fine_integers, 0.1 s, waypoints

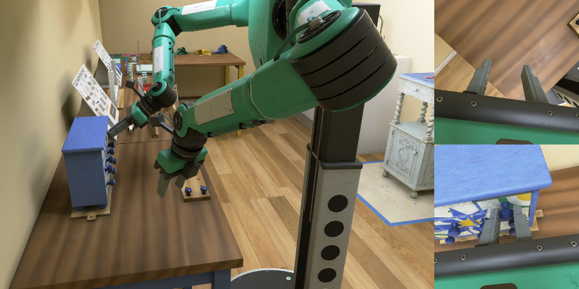R 595 -106 178, 81 11 -58, 14 -99 0, 20. L 390 297 185, 29 -31 -90, -74 -68 0, 46. Base. Camera 343 1092 625, -7 -92 -39, -100 7 1
59468,-10580,17756,-27252,-1852,-14141,2029,38977,29694,18520,26608,-11689,5956,4617,0,0,0

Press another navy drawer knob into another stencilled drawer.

59621,-10477,17744,-27286,-1794,-14234,1028,39005,29711,18499,26704,-11535,5952,4617,-7,-12,-5
